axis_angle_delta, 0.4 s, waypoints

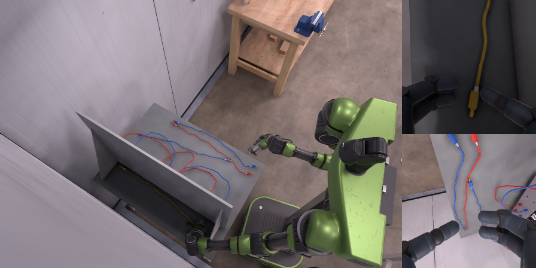R 357 -255 1064, 57 13 -81, 15 95 26, 24, tips 0 -21 130, 12 20 130, -12 20 131. L 539 254 879, 32 -17 -93, -37 -93 5, 29, tips 0 24 130, 12 -22 131, -12 -24 131. Base. Camera 369 457 2692, 16 -39 -91, -94 -33 -3

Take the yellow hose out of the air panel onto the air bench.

right position: 0.0 0.0 0.0; rotation: 0.32 -0.95 0.02 0.1; gripper: 2.4; thumb: 0.0 -0.1 0.0; index: 0.0 0.0 0.0; middle: 0.0 0.0 0.0
left position: -2.1 -0.4 0.3; rotation: -0.22 0.92 0.34 9.8; gripper: 1.9; thumb: 0.0 -0.7 -0.3; index: 0.0 0.6 -0.2; middle: 0.0 0.6 -0.2
base: 0.0 0.0 0.0
